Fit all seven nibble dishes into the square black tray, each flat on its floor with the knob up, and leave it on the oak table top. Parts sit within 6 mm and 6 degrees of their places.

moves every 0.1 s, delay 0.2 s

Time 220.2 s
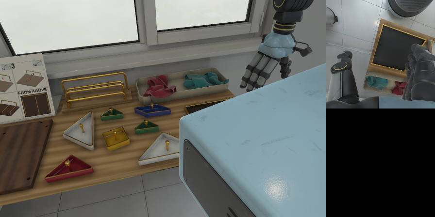C537 R593598418500600499411500454153t500408676i530590678m500590678r470590678e593421375

hold
Ri500503499r500503499
Ri500513494r500513494
Ri500520490r500520490
Ri500528482r500528482
Ri500522485r500522485
Ri500515489r500515489
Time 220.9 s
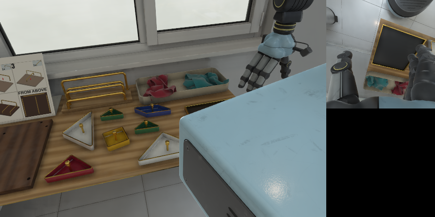C537 R593598418500600499411500454153t500408676i530605672m500590678r470605672e593421375

Ri500508494r500508494
hold
hold
R498501499t500504500m500497500
R494501498t500507500m500493500
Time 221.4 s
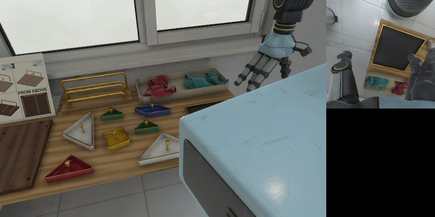C537 R593598418500600499411500454153t500407676i530624658m500590678r470624658e593421375

R487503495500501500500t500510500m500490500
R480504493500502500500t500511500m500489500
R473507490500502500500t500510499m500490499
R467508489500502500500t500508499m500489499
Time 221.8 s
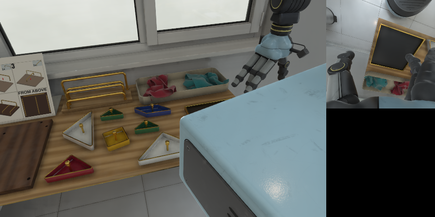C537 R589599417500600499411500455143t500416676i530624658m500581679r470624658e591421376

R460510486500503500500t500507499m500490499
R456510485500503500500t500506500m500489500
R455510484500503500500t500507500m500489500
R456510484500503500500t500507500m500488500
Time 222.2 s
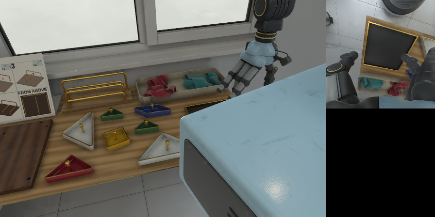C537 R575603412500600500409500458120t500425676i530624658m500568678r470624658e580422379

R456510484500504500500t500508500m500488500
R455511484500504500500t500509500m500488500
R454511484500503500500t500509500m500488500
R455511484500503500500t500509500m500488500
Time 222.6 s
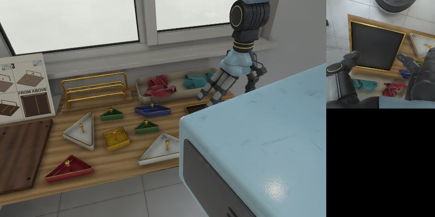C537 R556607405500600500407500463099t500433676i530624658m500555678r470624658e563424382

R455510484500503500500t500509500m500488500
R455510485500503500500t500510500m500488500
R455511485500503500500t500510500m500490500
R455512485500503500500t500510500m500495500
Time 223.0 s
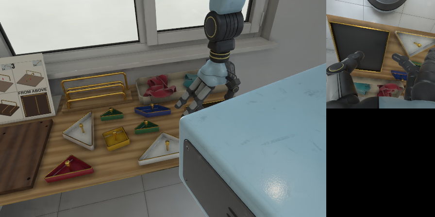C537 R537612399500600500405500468075t500442676i530624658m500541678r470624658e544428382

R455511484500503500500t500510500m500496500
R455511483500503501500t500511500
R458510484500503501500t500512500
R463509486500503500500t500501500
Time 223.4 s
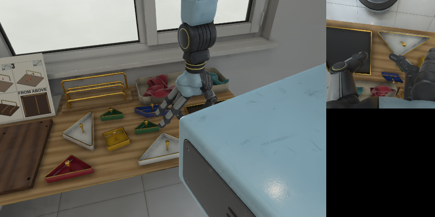C537 R518617393500600500404500472057t500453676i530624658m500533678r470624658e525432379

R469507489500502500500t500508498i500499501m500487497r500499501
R475506491500501500500t500502500i500501499m500500501r500501499
R483504494500501501500t500505500m500502501
R489503496500501501500t500501500m500503501
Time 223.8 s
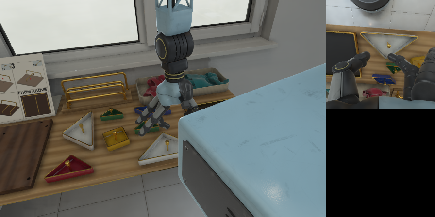C537 R503620387500600500403500476043t500461676i530623658m500527677r470623658e511436375

R494501498t500503500m500503500
Ri500502498r500502498
hold
R500500500
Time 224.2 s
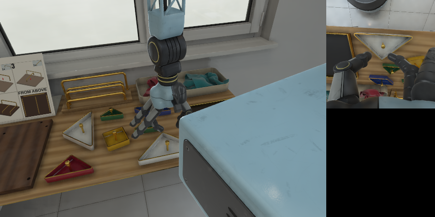C537 R499621386500600500403500477044t500464676i530623658m500530678r470623658e507437373

Rt500500501i500502498r500502498
R500502499t500503500m500496500
R500504499500500499500t500505500m500495500
R499508499
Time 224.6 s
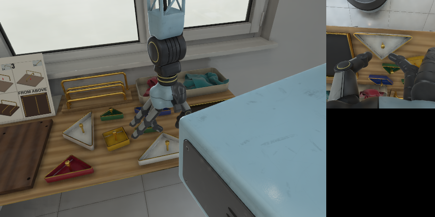C537 R499621386500600500403499477044t500465676i530623659m500532678r470623659e507437373

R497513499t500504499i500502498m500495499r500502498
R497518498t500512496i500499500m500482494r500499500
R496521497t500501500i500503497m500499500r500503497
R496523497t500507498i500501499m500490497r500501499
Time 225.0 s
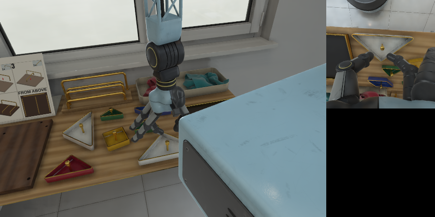C537 R498626385500600500403500477033t500470676i530622660m500526678r470622660e505440374

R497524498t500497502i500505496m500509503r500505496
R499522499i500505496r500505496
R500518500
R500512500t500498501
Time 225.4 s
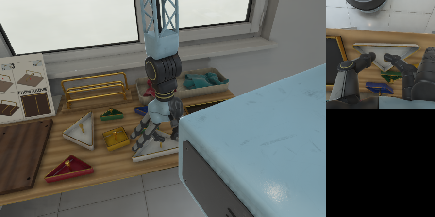C537 R497635384501600499403501477023t500474675i530620661m500520676r470620661e501449377

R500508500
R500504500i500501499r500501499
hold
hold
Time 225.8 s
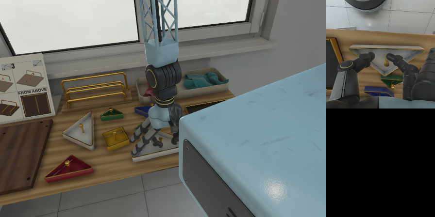C537 R497640384500600500403500477031t500472676i530624657m500526678r470624657e499455378

hold
R498499500500500501500
R495499500
R492499500500499501500
R490500501500498500500
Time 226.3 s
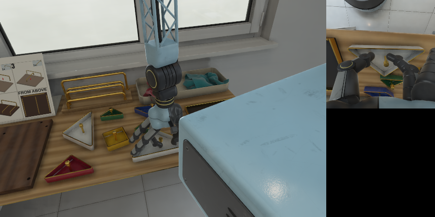C537 R496640384500600500403500477031t500472676i530625657m500526678r470625657e500455379

R490500504
R491500507500499500500
R494500508
R496500508
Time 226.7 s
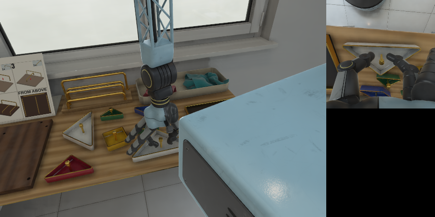C537 R492640385500600500403500475031t500472676i530625657m500526678r470625657e498455378

R498500506
R499500504
hold
hold
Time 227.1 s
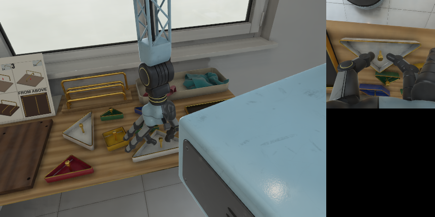C537 R491640388500600500403499475031t500472676i530625657m500526678r470625657e498456378

hold
Rt500504500m500497500
Rt500505500m500496500
Rt500505500m500496500
Rt500505500m500496500
Rt500505500m500496500
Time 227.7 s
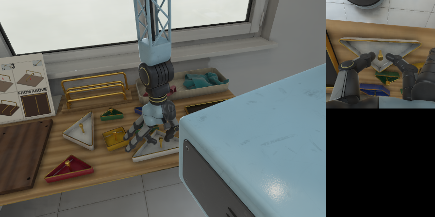C537 R491640388499600500403499475025t500475676i530625657m500523678r470625657e498456378

Rt500505500m500496500
Rt500505500m500496500
Rt500505500m500496500
Rt500500499m500496500
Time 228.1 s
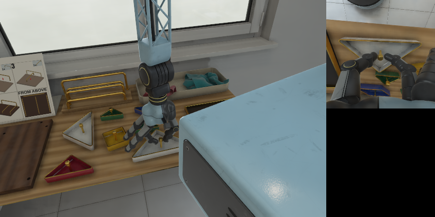C537 R491640388499600500403499475016t500480676i530625657m500519678r470625657e498456378

Rm500496500
Rt500505498i500499501m500494498r500499501
Rt500513495i500495504m500485493r500495504
Rt500520492i500493506m500476488r500493506
Rt500520492i500493506m500474487r500493506
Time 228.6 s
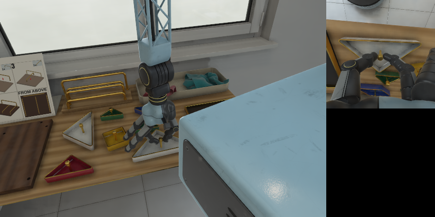C537 R491640388499600500403499475012t500481676i530624657m500516678r470624657e498456378

Ri500492506r500492506
R500497500i500492506r500492506
R500495501i500492506m500474487r500492506
R500490500i500492505r500492505
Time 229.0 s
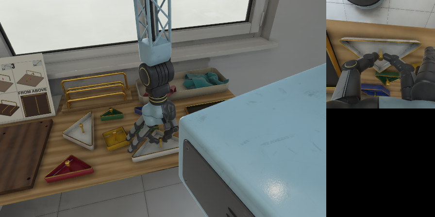C537 R491640388499600500403499475009t500483675i530616665m500515677r470616665e498456378

R500485500i500492505r500492505
R502480500
R505475501i500493504r500493504
R513475503499500499500
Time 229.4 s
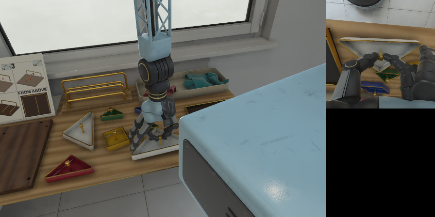C537 R491636389499600500403499475009t500483675i530606671m500515677r470606671e499453377

R525480505
R535488508i500496502r500496502
R541494508
R542497509500501500500
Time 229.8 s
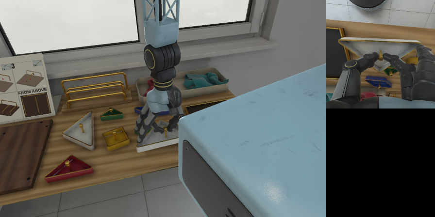C537 R498627390500600499403500475009t500483675i530600674m500515677r470600674e505444376

R542498508i500498501r500498501
R542499509
R542500509
R542500509500501500500
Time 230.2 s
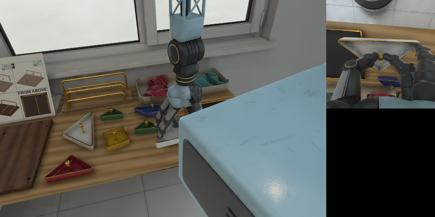C537 R515626394500600499403500475009t500483675i530598675m500515677r470598675e518442382

R542499508
R542499508
R541499508
R541499508500501500500
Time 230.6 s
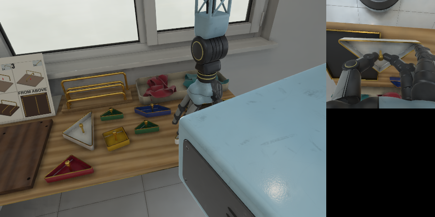C537 R533627397500600499403500476009t500483675i530597676m500515677r470597676e533442388

R542499508
R541500508
R539501508500501500500
R533504507
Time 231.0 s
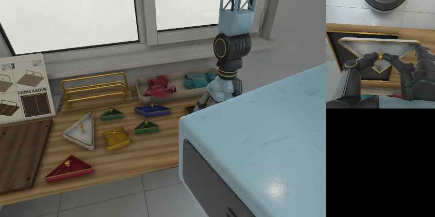C537 R550627400500600499403499477009t500483675i530597676m500515677r470597676e549442392

R528507505
R518510504
R508512502
R502512500
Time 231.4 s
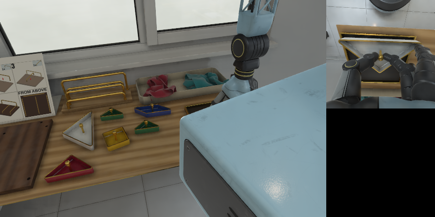C537 R563629403499600499403499478009t500483675i530597676m500515677r470597676e562444394

R500508500
R500504500
hold
hold
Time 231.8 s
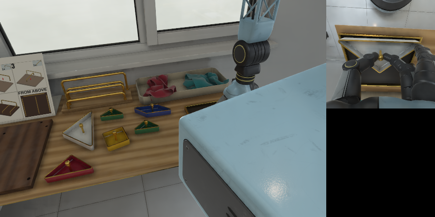C537 R564634403500600499403499478009t500483675i530597676m500515677r470597676e564449396

hold
R501499499501500501500
R501501498
R501503498
R500505500500500501500
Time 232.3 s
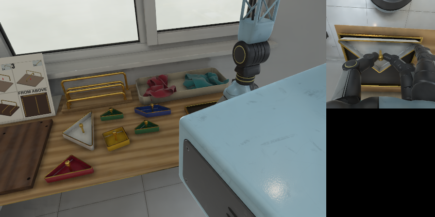C537 R564634403499600499403499478009t500483675i530597676m500515677r470597676e564449397

R500506500
R501506500
R500506499
R499505500
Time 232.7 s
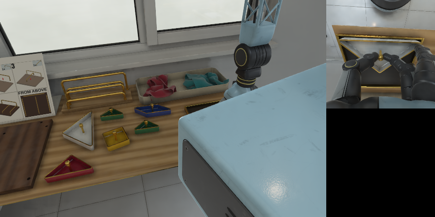C537 R565636403498600500403498478009t500483675i530597676m500515677r470597676e566451398

R499504500
R500502500t500517493i500499500m500473486r500499500
hold
hold
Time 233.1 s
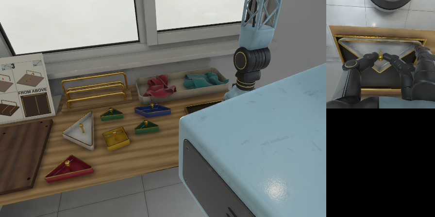C537 R565639403498600500403498478009t500483675i530597676m500515677r470597676e565454399

R500502500t500509497m500486494
Rt500501500i500501500m500499500r500501500
Rt500499500m500501500
Rt500499500
Rt500499500
Rt500499500m500501500
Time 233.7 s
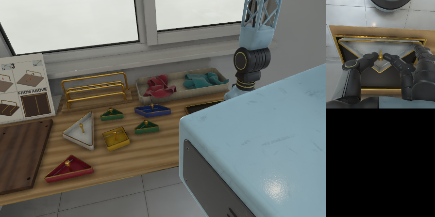C537 R565639403498600500403498478012t500482676i530597676m500517678r470597676e565454399

Rt500495500i500501499m500504500r500501499
Rt500490500i500514492m500509500r500514492
Rt500490500i500520487r500520487
Rt500494500i500520487m500505500r500520487
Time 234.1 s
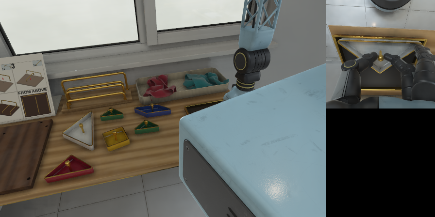C537 R564639403498600500403498478017t500479676i530597675m500519678r470597675e565454399

Rt500498500i500515489r500515489
Ri500510492r500510492
hold
Ri500503497r500503497
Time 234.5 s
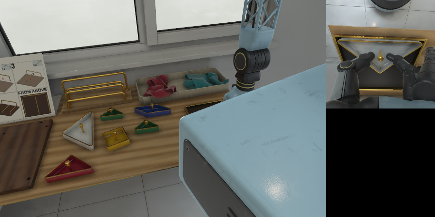C537 R564639403498600500403498478031t500472676i530620661m500526678r470620661e565454399

hold
Ri500501499r500501499
hold
R500497500t500498500m500502500
R500494500500501499500
R500489500500501498500
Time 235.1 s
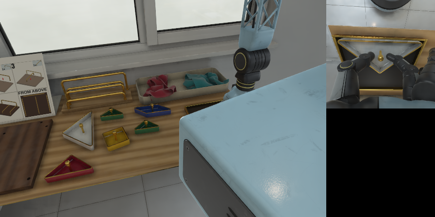C537 R564639403498600500403498478031t500472676i530624657m500526678r470624657e565454399

R500483500
R499476500
R496471500
R486472501
